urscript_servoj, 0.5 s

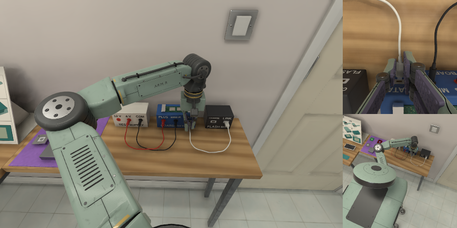R joints -46 102 83 107 -104 -94 -61, 692 -74 58, 0 0 -100, 2 100 0, 12. Torso joints 576. Base. Head 0 41. Camera 240 0 513, 75 0 -66, 0 -100 0
servoj([-0.7992, 1.7806, 1.4406, 1.8678, -1.8111, -1.6348, -1.0693])
rq_move(230)
set_torso([0.576])
set_base([0.000, 0.000, 0.0000])
set_head([-0.0002, 0.7210])

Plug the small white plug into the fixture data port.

servoj([-0.7937, 1.7830, 1.4506, 1.8650, -1.8103, -1.6254, -1.0699])
rq_move(255)
set_torso([0.580])
set_base([0.000, 0.000, 0.0001])
set_head([-0.0018, 0.7208])
